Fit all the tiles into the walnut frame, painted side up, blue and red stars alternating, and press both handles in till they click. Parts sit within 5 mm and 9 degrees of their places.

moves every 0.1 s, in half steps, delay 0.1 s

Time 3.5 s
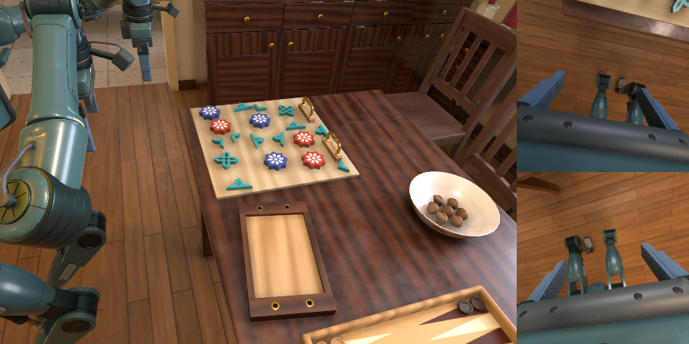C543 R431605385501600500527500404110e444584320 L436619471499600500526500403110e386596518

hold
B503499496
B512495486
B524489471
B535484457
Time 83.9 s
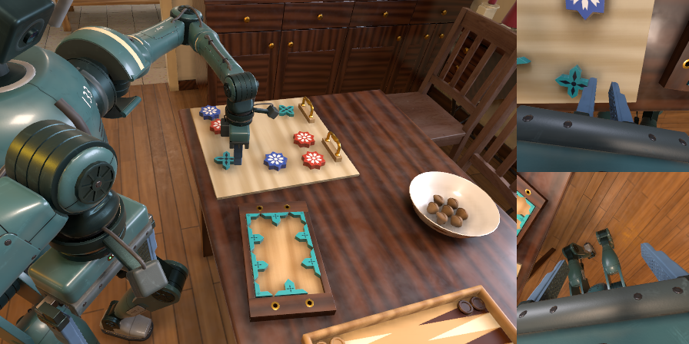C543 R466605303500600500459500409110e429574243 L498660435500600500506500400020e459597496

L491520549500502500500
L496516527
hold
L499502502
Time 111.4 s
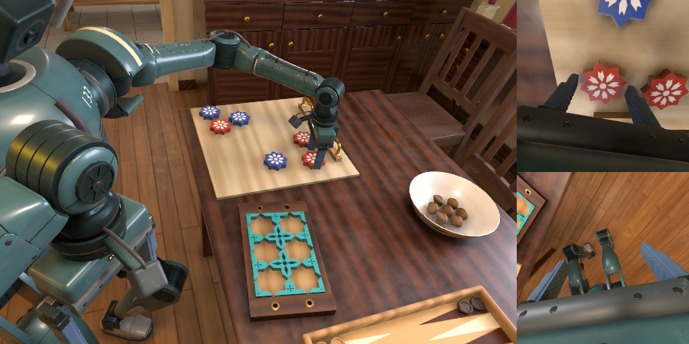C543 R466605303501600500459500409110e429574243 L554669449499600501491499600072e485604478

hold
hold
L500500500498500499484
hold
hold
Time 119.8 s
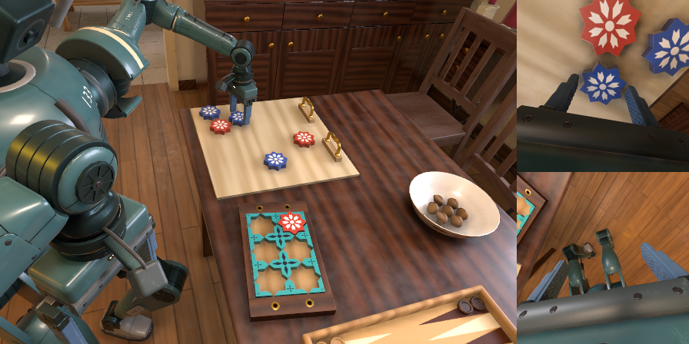C543 R466605303501600500459500409110e429574243 L498669496499600500444500583066e428588501

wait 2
L500500500500500500492
L500492500
L500480500
L502468491
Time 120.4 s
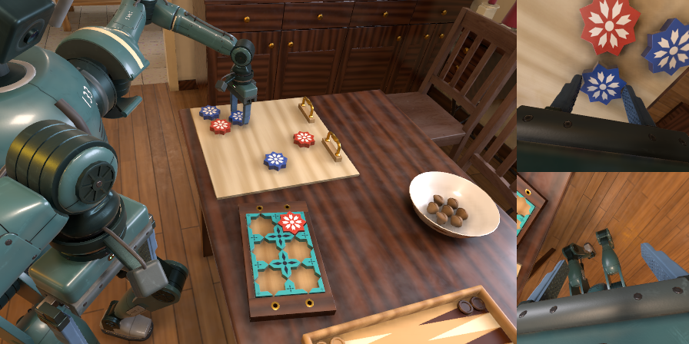C543 R466605303500600500459500409110e429574243 L498668496499600500444499583062e428588501

L503462477
L507462452
L511466425
L517476398500502500500
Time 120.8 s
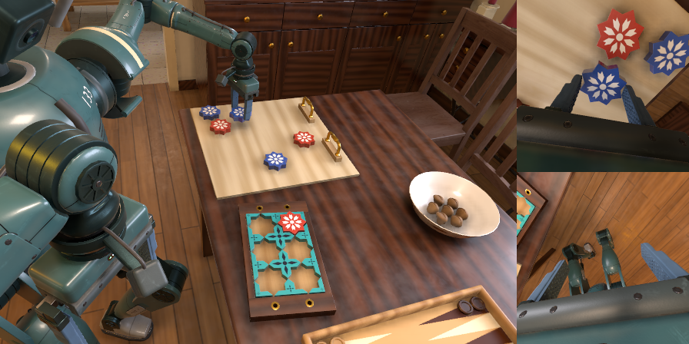C543 R466605303501600500459500409110e429574243 L499660488499600500444500583062e427587501

L519488383500504500500
L521498371
L522500369
L522500369497502500500
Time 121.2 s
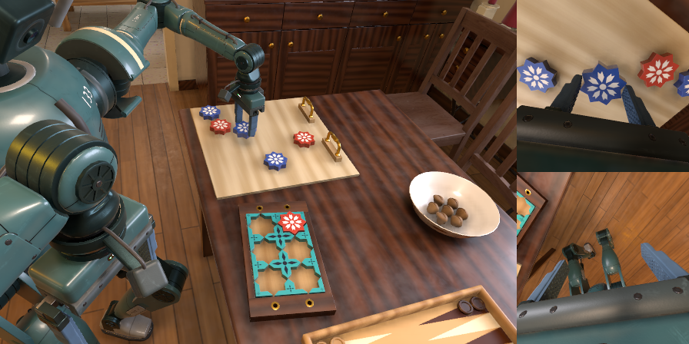C543 R466605303500600500459500409110e429574243 L503658462499600501446499584062e438589501

L522500369498504499500
L521500368500504500500
L521500368e617532450
L523500368500502500500e617522437
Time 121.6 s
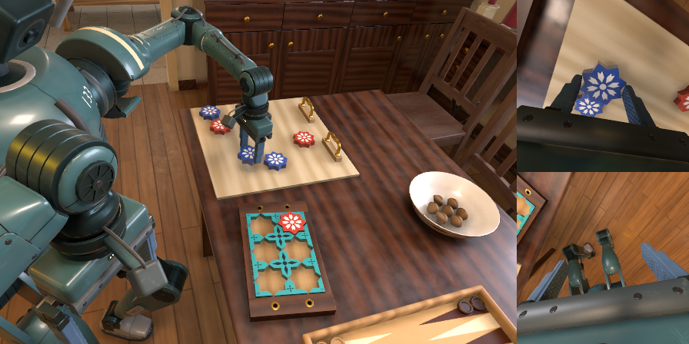C543 R466605303501600500459500409110e429574243 L508658434499600501448499585062e460597495

L522498369e611520425
L521498371498504499500
L520500373
L518504384
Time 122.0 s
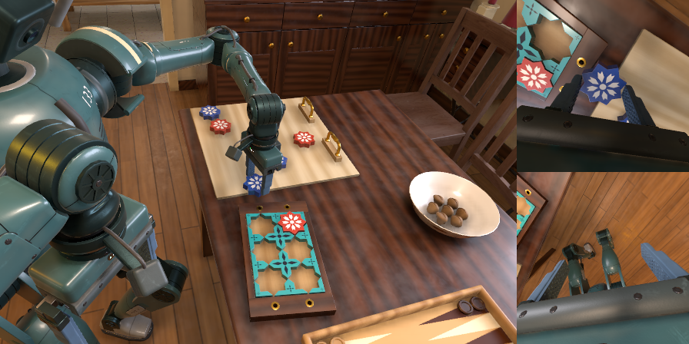C543 R466605303501600500459500409110e429574243 L512658406500600501450499586062e484602479

L515508404499502502500
L511514432
L508516458
L504516475
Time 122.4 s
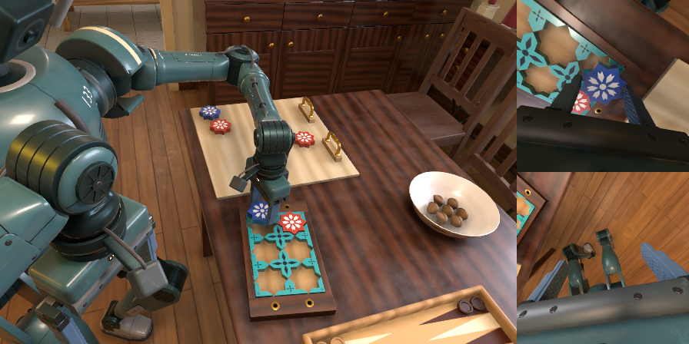C543 R466605303500600500459500409110e429574243 L515660387499600501451499587062e497606461

L502512488
L500508497
hold
hold
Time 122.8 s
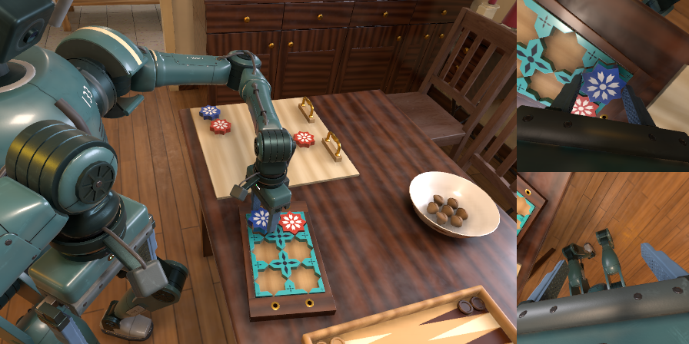C543 R466605303501600500459500409110e429574243 L516663385499600500451499587062e499608458

hold
L502502501501502498500
L502506501
L500512500
L500516500
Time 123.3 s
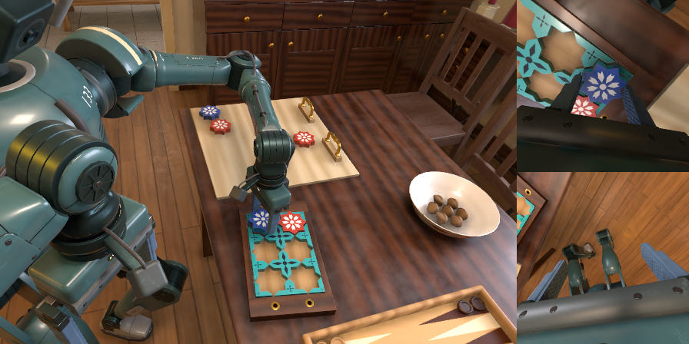C543 R466605303500600500459500409110e429574243 L516664385500600501451499587062e499608458

L500518500
L500516500
L500510500
hold
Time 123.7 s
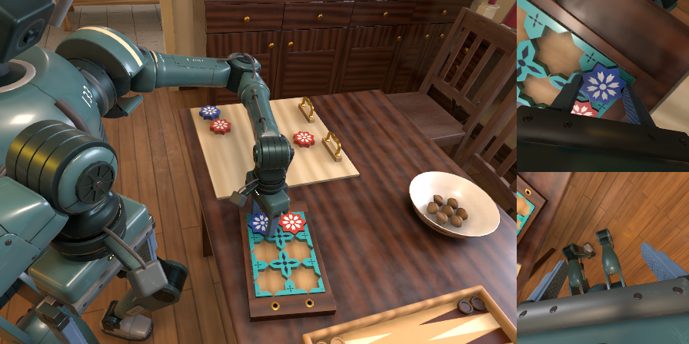C543 R466605303500600500459500409110e429574243 L516667385500600501451499587062e498610458

hold
hold
L500500500500500500514
L500500500500500500505
hold
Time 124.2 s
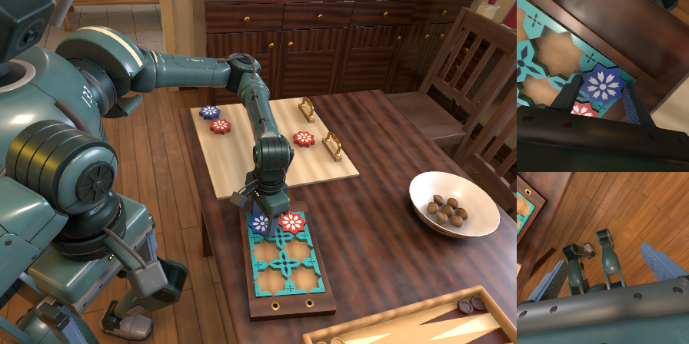C543 R466605303501600500459500409110e429574243 L516667385500600501451499587066e498610458

hold
L500494500
L500480500
L497470508500498500500
L493466522498492499500
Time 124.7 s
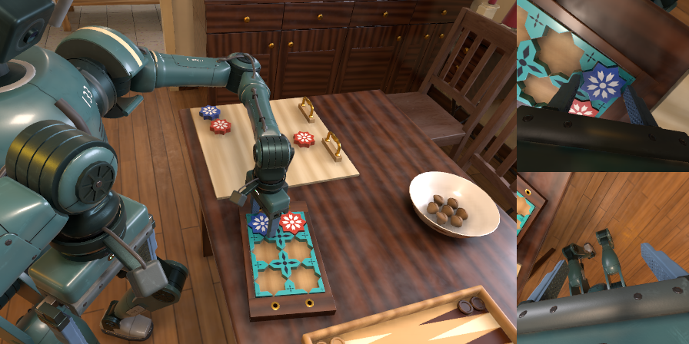C543 R466605303500600500459500409110e429574243 L516666385500600501451499587067e498609458

L485470547500486500500
L474480574500478500500
L467490599500470500500
L461496617499464502500e415476601
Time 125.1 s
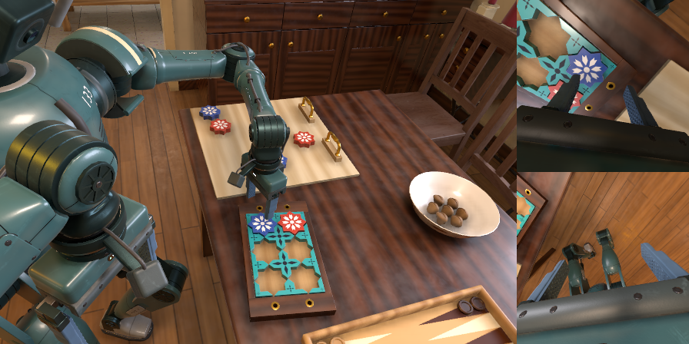C543 R466605303500600500459500409110e429574243 L513659395500600500443500582067e493606468

L459500626499462502500e396468601
L456500629502460501500
L456500629502460501500
L457500632502460501500
